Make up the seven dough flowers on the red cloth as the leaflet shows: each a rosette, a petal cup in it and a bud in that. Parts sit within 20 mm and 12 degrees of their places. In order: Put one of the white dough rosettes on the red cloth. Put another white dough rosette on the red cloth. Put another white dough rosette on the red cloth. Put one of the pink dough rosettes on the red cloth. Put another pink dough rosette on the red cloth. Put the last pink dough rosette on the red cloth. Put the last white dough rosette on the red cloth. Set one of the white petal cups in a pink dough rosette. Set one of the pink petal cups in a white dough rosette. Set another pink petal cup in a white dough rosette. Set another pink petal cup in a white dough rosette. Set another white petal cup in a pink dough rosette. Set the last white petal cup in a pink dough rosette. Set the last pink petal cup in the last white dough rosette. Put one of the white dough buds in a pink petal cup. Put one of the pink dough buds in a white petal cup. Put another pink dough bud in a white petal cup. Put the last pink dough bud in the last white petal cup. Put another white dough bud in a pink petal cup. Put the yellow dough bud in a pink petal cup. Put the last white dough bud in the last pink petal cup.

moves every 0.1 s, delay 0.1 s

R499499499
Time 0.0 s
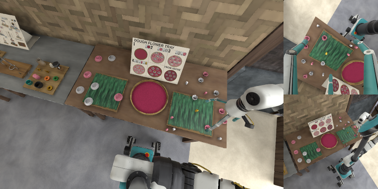C567 R600673290500600500402500520175t500404700i583548700m417548700e625604204

hold
R499500499e503501500
Re503498500
Re503494500
Re503492500
Re504489500
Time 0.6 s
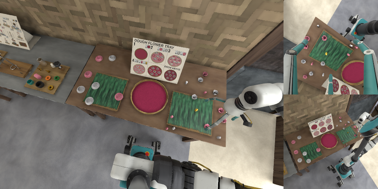C567 R601676292500600500402500520175t500404700i583548700m417548700e626605207

R498500500e505487501
Re505485501
Re505484501
Re505484501
R499499499e505484501
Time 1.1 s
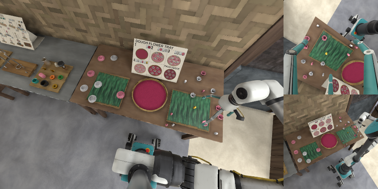C567 R602686301500600500402500520175t500404700i583548700m417548700e629607216

Re505484501
Re505484501
Re505484502
R498498499e505484502
Re505486502
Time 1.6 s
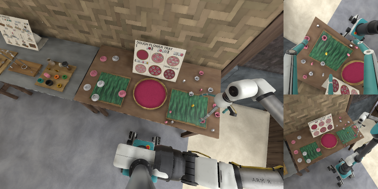C567 R604697308500600500402500520175t500404700i583548700m417548700e631609224

Re504489501
Re504493500
R499498500
Re503499499
hold
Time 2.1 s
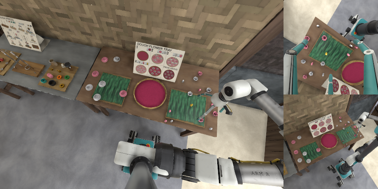C567 R604703311500600500402500520175t500404700i583548700m417548700e633610229

hold
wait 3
R500498498
R502499497500501500500
R505500496501502500500
R508501494501503500500
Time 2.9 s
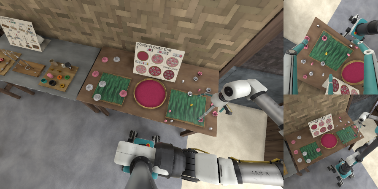C567 R605704311500600500402500520175t500404700i583548700m417548700e633610229

R511502493501503501500
R513504491501504501500e510526481
R514506490501504502500
R513508490501504503500e511534479
R512511491501504503500e510535481
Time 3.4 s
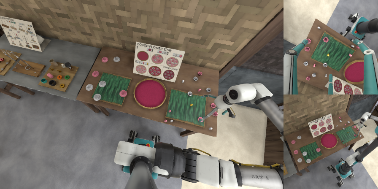C567 R610706308498600502403497525175t500404700i583548700m417548700e636617223

R508514493501503503500e511540484
R505516495501502503500e510543489
R501518498501501504500e510547492
R497520501500499504500e509547499
R493520505500498503500e508547505
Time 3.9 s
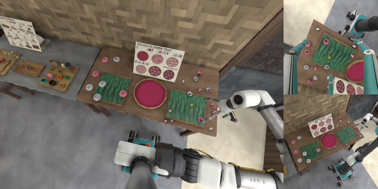C567 R614712306492600504405491529175t500404700i583548700m417548700e640634217

R489520509499496503500e507544513
R485519513499495502500e505541518
R482517516499494501500
R480515519500492500500e503534527
R479511521500491499500e501527531
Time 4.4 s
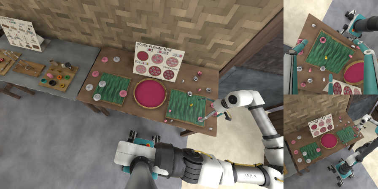C567 R609721310487599503404487524175t500404700i583548700m417548700e643655223

R478508522500491498500e500518533
R478505522500491497500e499515534
R479503522500491496500e498510535
R481500521500491495500e497507534
R483498519500491494500e497503531
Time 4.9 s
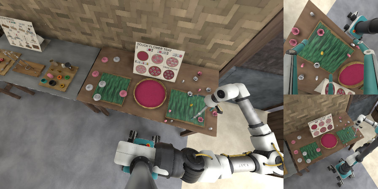C567 R601725319490599501401490511175t500404700i583548700m417548700e643665238

R485496517500492495500e496501529
R487496514500493495500e497499523
R490496512500495496500e497498519
R492496509501496496500e498496513
R494496506
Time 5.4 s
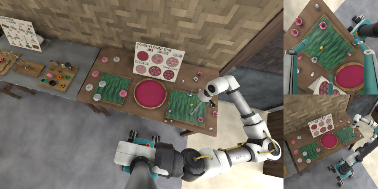C567 R596725326497600499400497499175t500404700i583548700m417548700e642665251

R496497503501498498500
R498498501500499499500
hold
hold
hold
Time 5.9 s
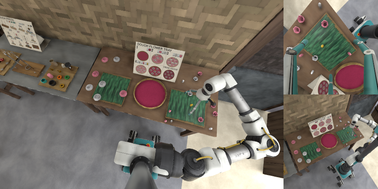C567 R595724328500600500400500496175t500404700i583548700m417548700e641665254

hold
hold
R498498499
R497497498
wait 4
B501503502
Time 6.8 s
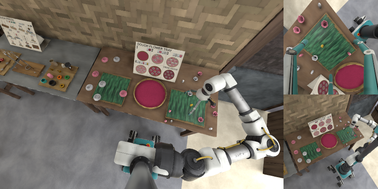C567 R595723328500600500400500496175t500404700i583548700m417548700e641665254

B503509505
B506517509
B509526513
B512533517
B514540521
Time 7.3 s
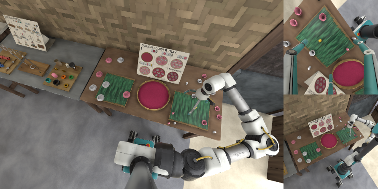C567 R592724329499600500400499496175t500404700i583548700m417548700e639665254

B516546524
B517551527
B519556530
B520560532
B522564533
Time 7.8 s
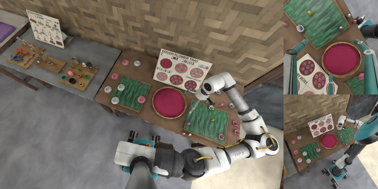C567 R592723329500600500400500496175t500404700i583548700m417548700e642665252

B522566535
B522568536
B522568536
B523568536
B522566536
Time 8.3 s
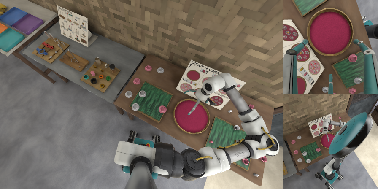C567 R594723328500600500400500496175t500404700i583548700m417548700e644665251

B521564534
B520560532
B519556530
B518552527
B516546524
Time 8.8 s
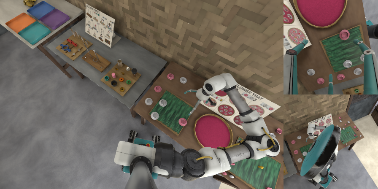C567 R595723328500600500400500497175t500404700i583548700m417548700e645665250

B514539521
B511532518
B509526514
B506518509
B503510505
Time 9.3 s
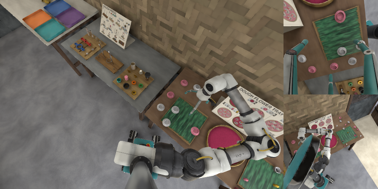C567 R596723327500600500400500496175t500404700i583548700m417548700e644664251

hold
hold
hold
hold
hold
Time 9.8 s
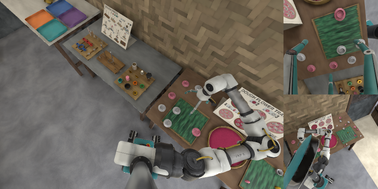C567 R596724328500600500400500497175t500404700i583548700m417548700e642664253

hold
hold
hold
hold
R494510499500496500500t500502500i498499500m502499500
R489522498500491500500t500508500i493496500m507496500
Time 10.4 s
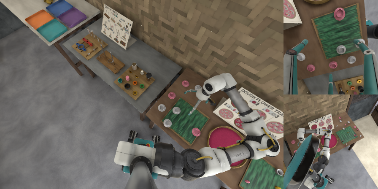C567 R595723328500600500400500496175t500404700i583548700m417548700e641665254

R483534497500486500500t500512500i490494500m510494500
R481540497500482500500t500511500i490495500m510495500
R480543497500480500500t500511500i490495500m510495500
R478544497500479500500t500511500i490495500m510495500
R473536496501479500500t500511500i491494500m509494500
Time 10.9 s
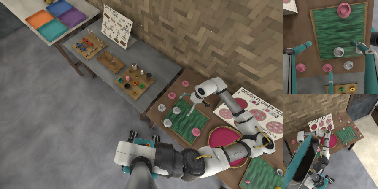C567 R589737327500600499403500476150t500419700i570541700m430541700e640669256

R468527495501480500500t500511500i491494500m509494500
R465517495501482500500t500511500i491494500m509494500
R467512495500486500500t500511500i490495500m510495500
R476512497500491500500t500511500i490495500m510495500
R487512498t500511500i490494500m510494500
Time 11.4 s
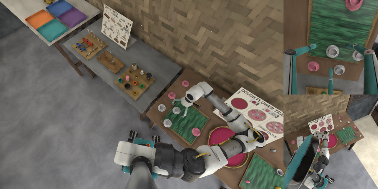C567 R576749326500600500413500450114t500437700i555532700m445532700e637676262

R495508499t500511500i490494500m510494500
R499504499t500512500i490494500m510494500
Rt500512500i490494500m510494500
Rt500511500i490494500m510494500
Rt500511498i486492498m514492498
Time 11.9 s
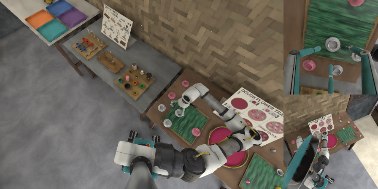C567 R573753325500600500415500447078t500456700i540523700m460523700e636678263

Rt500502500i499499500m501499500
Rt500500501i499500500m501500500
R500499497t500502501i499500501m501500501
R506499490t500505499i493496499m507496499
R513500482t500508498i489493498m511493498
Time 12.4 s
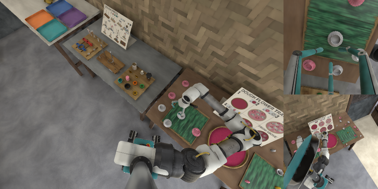C567 R574753325500600500415500447061t500463700i532519699m468519699e636678263

R519501476t500502500i499499500m501499500
R518503475t500499501i503502501m497502501
R512508483t500497501
R505513491
R501517498
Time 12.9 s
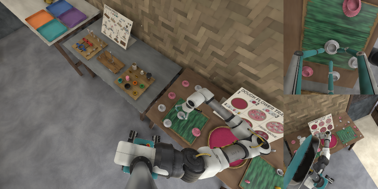C567 R580755317500600500415500447052t500467700i528516699m472516699e640674252

R500518500
R499516499
R498513499
R498508499
hold
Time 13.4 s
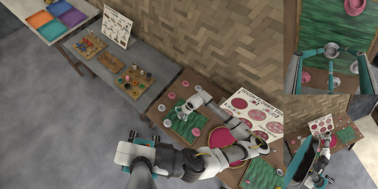C567 R581762317500600500415500447053t500467700i528517699m472517699e639677252

hold
hold
Rt500501500i500499500
Rt500505500i496497500m504497500
hold
Rt500505500i496498500m504497500
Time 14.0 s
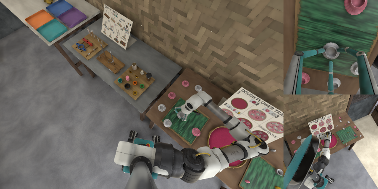C567 R581763317500600500415500447049t500470700i527515700m473515699e639677252

Rt500501500i499500500m504498500
R499492500m504498500e502493498
R499483500t500499500m504498500
R499473500i500499500m504498500
R499468499m504498500
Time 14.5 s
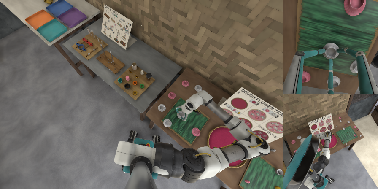C567 R581760317500600500415500447042t500471700i526515700m479512699e640676252

R499472499m504498500
R499482499m504498500
Rm504498500
Rm504498500
Rm504497500
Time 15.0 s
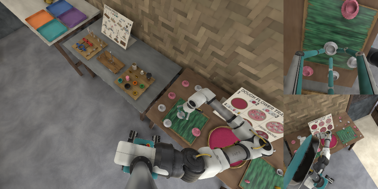C567 R581752317500600500415500447038t500470700i526515700m485509699e640673252

Rm504497500
Rm504497500
Rm504498500
Rm504498500
Rm504498500
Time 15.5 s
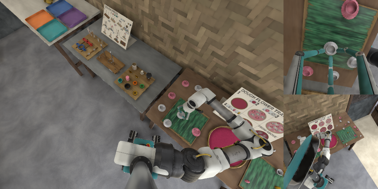C567 R581752317500600500415500447033t500470700i526515700m492505699e640673252

Rm504498500
Rm504498500
Rt500503499i496498499m502499499
Rt500508498i490495498m507496497
Rt500505500i496498500m501499500
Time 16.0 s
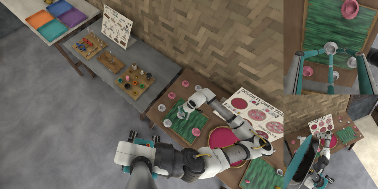C567 R581752317500600500415500447027t500472699i524514699m497502699e640673252

Rt500503501i497498501m500500501
Rt500502501i498498501
Rt500504500i496498500
Rt500505500i495497500
Rt500505500i496498500
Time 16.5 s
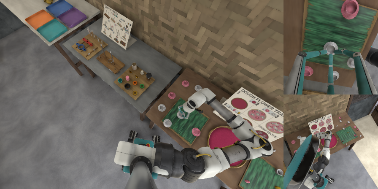C567 R581752317500600500415500447016t500479699i517510699m498501699e640673252

Rt500505500i496498500
Rt500505500i496497500
Rt500505500i496497500
Rt500505500i496497500
Rt500505500i495498500
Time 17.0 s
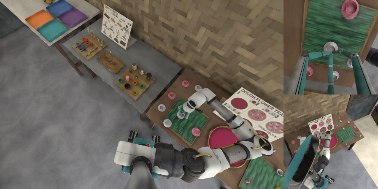C567 R581752317500600500415500447005t500487699i511506700m498501699e640673252

Rt500505500i496498500
Rt500501500i500501500m493504500
R499500500t500493500i506503500m489506500
R499502500t500487500i511506500m485508500
Rt500483500i514508500m484509500
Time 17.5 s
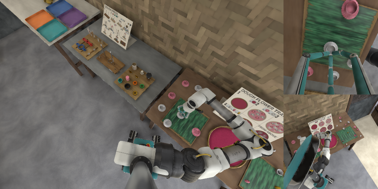C567 R581752317500600500415500447012t500487700i511506700m490506699e640673252

R499501499t500483500i515509500m484509500
Rt500484500i515509500m485509500
hold
hold
hold
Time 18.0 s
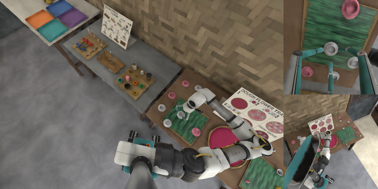C567 R581753317500600500415500447061t500463700i532518700m468518699e640673252

R500507498t500501500i499499500m501500500
R502515496t500505499i493496499m506496499
R502521496t500503500i498499500m502499500
R501522497t500502500i497498500m502499500
R499519499i501500500
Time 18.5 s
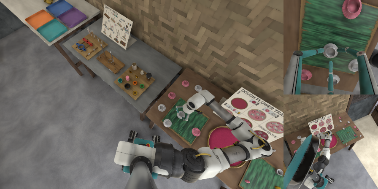C567 R582758316500600500415500447054t500466699i529517699m471517699e640674251

R499515499
R499508499
R499503499
hold
hold
